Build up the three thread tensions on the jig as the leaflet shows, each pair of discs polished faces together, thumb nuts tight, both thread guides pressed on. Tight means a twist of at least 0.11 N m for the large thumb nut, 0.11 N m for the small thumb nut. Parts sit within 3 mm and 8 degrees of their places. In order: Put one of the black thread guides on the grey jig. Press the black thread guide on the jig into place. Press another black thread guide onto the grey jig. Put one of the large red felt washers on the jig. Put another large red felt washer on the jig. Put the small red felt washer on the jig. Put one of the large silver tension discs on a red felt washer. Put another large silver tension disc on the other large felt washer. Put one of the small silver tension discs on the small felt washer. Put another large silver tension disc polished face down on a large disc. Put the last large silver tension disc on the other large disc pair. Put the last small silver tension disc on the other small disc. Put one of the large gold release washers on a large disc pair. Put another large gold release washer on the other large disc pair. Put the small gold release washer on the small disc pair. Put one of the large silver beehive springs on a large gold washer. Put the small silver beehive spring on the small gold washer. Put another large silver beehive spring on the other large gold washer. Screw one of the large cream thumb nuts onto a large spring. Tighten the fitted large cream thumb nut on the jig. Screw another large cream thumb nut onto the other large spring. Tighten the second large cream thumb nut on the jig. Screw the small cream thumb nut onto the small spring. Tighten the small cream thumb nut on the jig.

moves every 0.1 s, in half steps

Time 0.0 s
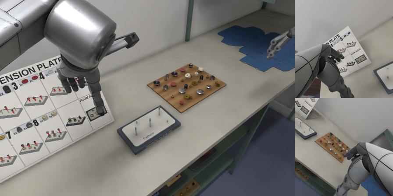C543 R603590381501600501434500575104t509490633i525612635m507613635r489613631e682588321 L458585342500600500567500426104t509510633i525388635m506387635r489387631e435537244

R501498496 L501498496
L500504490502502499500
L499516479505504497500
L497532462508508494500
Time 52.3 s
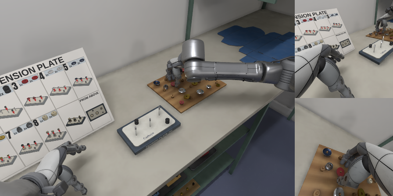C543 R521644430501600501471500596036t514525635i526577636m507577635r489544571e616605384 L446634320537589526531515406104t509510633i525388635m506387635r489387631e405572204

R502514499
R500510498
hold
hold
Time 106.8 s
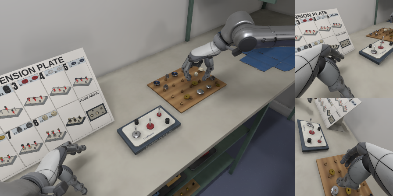C543 R542622410499600501403499523041t514522634i526579636m506579636r489544571e649568372 L446634320537589526531515406104t509510633i525388635m506387635r489387631e405572204

R552526541
R533542524
R514550510
R504546501
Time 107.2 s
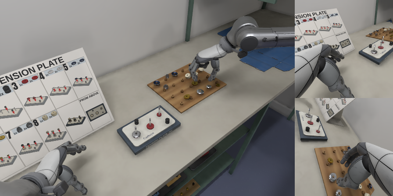C543 R549631416500600500403500523041t514522634i526579636m506579636r489544571e651568371 L446634320537589526531515406104t509510633i525388635m506387635r489387631e405572204

R500534498
R501524496
R501516496
R500512498
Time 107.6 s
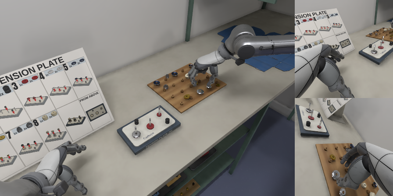C543 R549636416500600501403500523041t514522634i526579636m506579636r489544571e651572371 L446634320537589526531515406104t509510633i525388635m506387635r489387631e405572204

R500512500
R500510498
R501506496
R501502496
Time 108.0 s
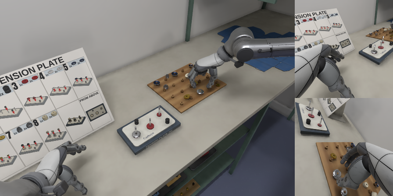C543 R549639416500600501403500523041t514522634i526579636m506579636r489544571e651574371 L446634320537589526531515406104t509510633i525388635m506387635r489387631e405572204

hold
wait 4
R499498496
hold
hold
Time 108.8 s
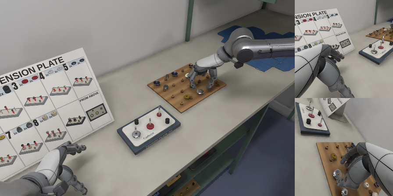C543 R549639416500600501403500523041t514522634i526579636m506579636r489544571e651574371 L446634320537589526531515406104t509510633i525388635m506387635r489387631e405572204

hold
R500502498
R500510498
R500518498
R502520499
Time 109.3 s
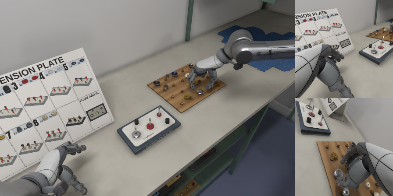C543 R549642416500600501403500523041t514522634i526579636m506579636r489544571e651576371 L446634320537589526531515406104t509510633i525388635m506387635r489387631e405572204

R502520499
R502518499
R500514498
R501508496
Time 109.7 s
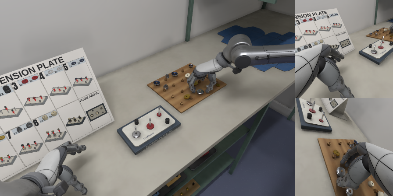C543 R549646416500600501403500523041t514522634i526579636m506579636r489544571e651579371 L446634320537589526531515406104t509510633i525388635m506387635r489387631e405572204

R501502496
hold
R500498498
hold
Rt500502500i500498500m500498500
Rt501505500i500495500m500494500
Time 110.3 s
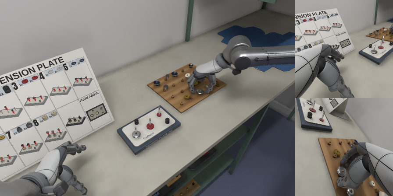C543 R549646416500600501403500523039t514523634i526578636m506578636r489544571e651579371 L446634320537589526531515406104t509510633i525388635m506387635r489387631e405572204

Rt501505500i500495500
Rt501505500i500495500m500494500
Rt501504500i500495500m500494500
Rt501504500i500495500m500494500
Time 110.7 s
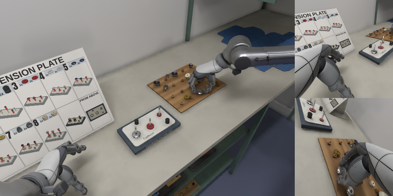C543 R549646416500600501403500523028t515528634i526573636m506572636r489544571e651579371 L446634320537589526531515406104t509510633i525388635m506387635r489387631e405572204

Rt500499500i500494500m500499500
Ri500494500
Rt500504499i500499499m500497498
Rt501509498i499500499m500495498r500500498
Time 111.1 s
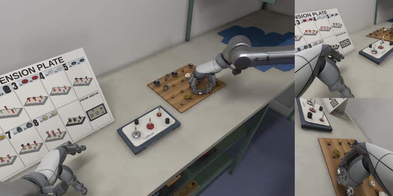C543 R549646416500600501403500523025t515528634i526568635m506570635r489544571e651579371 L446634320537589526531515406104t509510633i525388635m506387635r489387631e405572204

Rt501507499r500500497
Rm500497499r500500497
Rr500500497
Rr500501497
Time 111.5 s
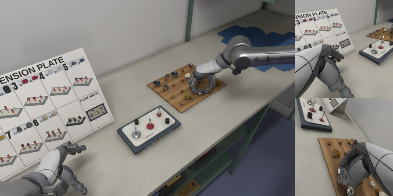C543 R549646416500600501403500523025t515529634i525569635m506570635r489544567e651579371 L446634320537589526531515406104t509510633i525388635m506387635r489387631e405572204

Rt500505499m500496499
R500496498
R502480499
R502462499
